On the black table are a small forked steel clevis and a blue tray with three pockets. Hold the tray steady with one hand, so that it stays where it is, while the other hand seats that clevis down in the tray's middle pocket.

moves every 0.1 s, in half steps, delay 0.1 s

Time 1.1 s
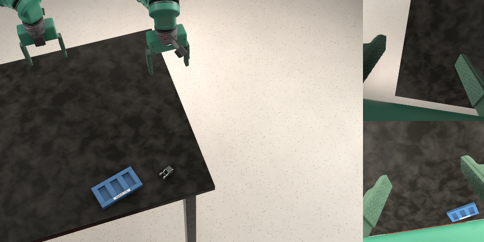C554 R378769509500600500595500530104e324741577 L480758487500600500405500470104e452730570

hold
B500503501
B500511503
B500523506
B500536509
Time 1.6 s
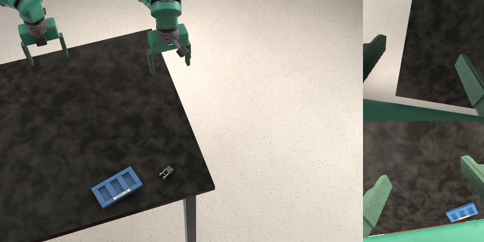C554 R382768510500600500595500531104e328741578 L484758489500600500405500469104e456730572

B500547512
B501556515
B502562516
B503567517
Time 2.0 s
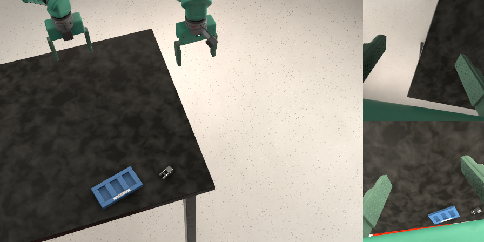C554 R406769516500600500594500535104e349741582 L509758499500600500406500465104e478730581

B503569518
B504570519
B505567518
B505563516
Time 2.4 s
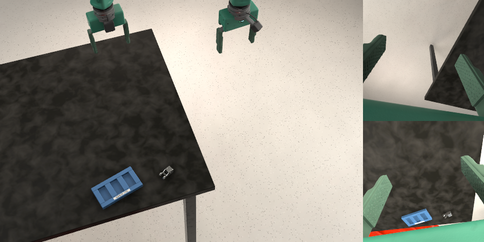C554 R441769526500600500592500540104e377741588 L545758515500600500408500460104e506730593

B505557515
B505548513
B505539511
B503528507
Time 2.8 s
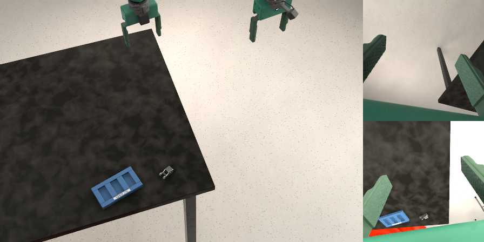C554 R461769532500600500590500543104e397741592 L565758524500600500410500457104e526730602

B502515504
hold
hold
hold
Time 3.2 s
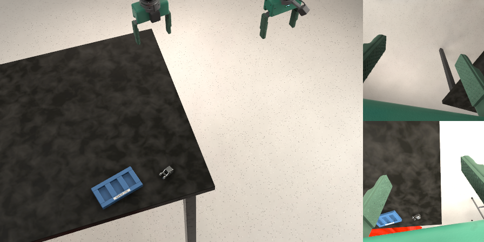C554 R465769533500600500590500544104e401741593 L569758526500600500410500456104e530730604

hold
hold
hold
hold
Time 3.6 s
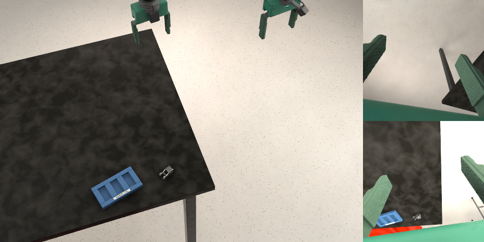C554 R465769533500600500590500544104e401741593 L569758526500600500410500456104e530730604

R503498481500492500460 L501500493497504500500
R507498460500482500460 L503500484497510500500
R511496434500470500460 L504498474494516500500
R512496419500462500500 L505496467492520500500
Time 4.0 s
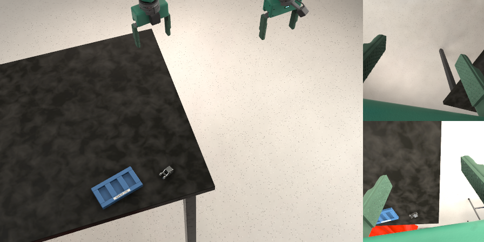C554 R466768527500600501585500553103e405740590 L570758524500600498408499461104e530731603

R514492404499452499500 L505498464490524502500
R513490393499442499460e553496429 L507498460489530501500e509500484
R517488386499436499460e554492422 L506496454486534501500e509498484
R516488385499432501468e553484418 L506496452486538501500e510500482
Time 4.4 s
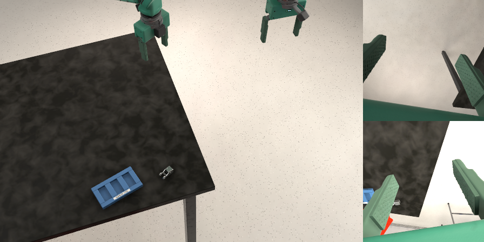C554 R469767505500600501558499581067e415738577 L571757515498599490402496482104e532731599

R516488387499432504500e550474415 L506496452485540502500
R513488390502430507500e550464415 L506496452485542502500
R512486392504432514500 L506494449482542502500
R510484390502432521500 L506494449483544501500
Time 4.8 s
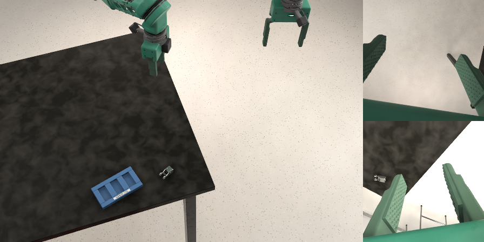C554 R471764485493600502517499598048e424731561 L572756506493598481401494509104e535731595

R509484389498432526500 L506496449483544501500
R507482388497432527500 L505494450483544501500
R507480382494430530500 L503494452483540501500
R508478378490432532500 L503494455485538502500
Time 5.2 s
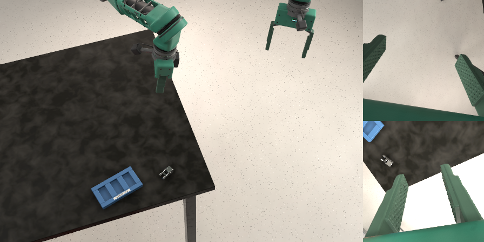C554 R472761467478597496479499598048e435720546 L573755498487596475406496534104e539729591

R512476376487434529500 L504494457487534502500
R514476378484438526500 L504496463487530502500
R514478389485446519500 L503494467489524501500
R514482402487454515500 L503496473492520500500
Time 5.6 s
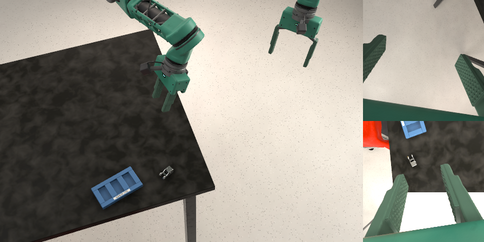C554 R475757442466591476440499580048e442713536 L573754490480593470416499554104e542725587

R512486424489470509500 L503496476494514500500
R510488444493484505500 L503498479497508500500
R506494470
L500500494
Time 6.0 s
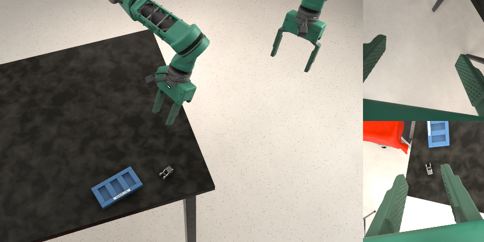C554 R476755433466589470432499574048e445709530 L574754486478593470419500558104e543723584

hold
hold
R501500499
hold
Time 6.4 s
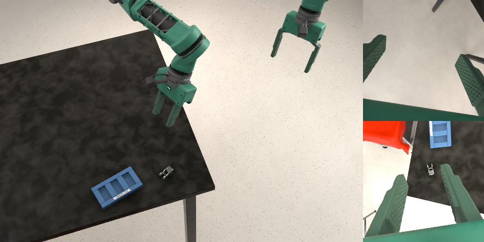C554 R476755433466589469432500574048e445709530 L574754486478593470419500558104e543722584

hold
R500502500 L501502501
R500508500e501534499 L500508500
R500520500e501546499 L500520500
R499534501e501552499 L500532500
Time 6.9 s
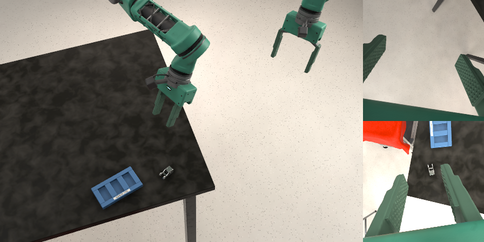C554 R476757433467589469432500574048e445714530 L574756486478593470419500558104e543725584

R499540501e500542500 L500540500e500536503
R501548499e500550500 L500550500e500546503
R500562500e500558500 L500562500e499556504
R500570500e499562501 L499570501e499564504
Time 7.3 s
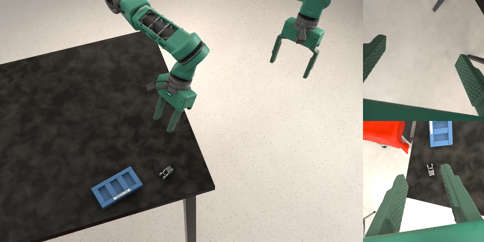C554 R476765433467589469432500574048e445723530 L574765486478593470419500558104e543733584

R500566500e499560501 L500566500e500560503
R500558500e499558501 L500558500e500556503
R500550500e499552501 L501550499e501552501
R500550500e499552501 L500548500e501552501
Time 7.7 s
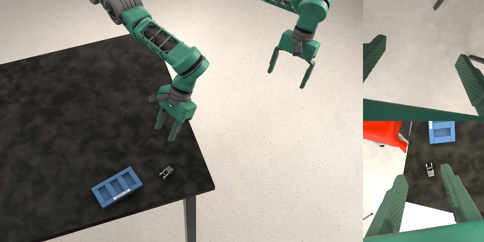C554 R476776433467589469432500574048e445734530 L574775486478593470419500558104e543744584

R500552500e500552500 L500552500e500552500
R500552500e500552500 L500552500e499552501
R500552500e500552500 L500552500e500552500
R500550500e500552500 L500550500e500552500
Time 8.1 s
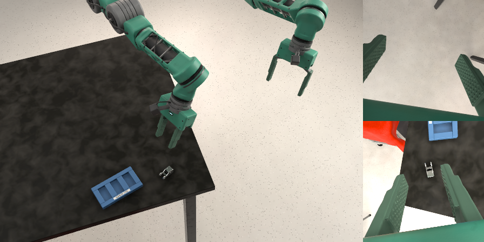C554 R476785433466589469432500574048e445743530 L574785486478593470419500558104e543753584

R500552500e500552500 L500552500e500552500
R500550500e500550500 L500550500e500550500
R500550500e500550500 L500550500e500550500
R500548500e500548500 L500548500e500550500
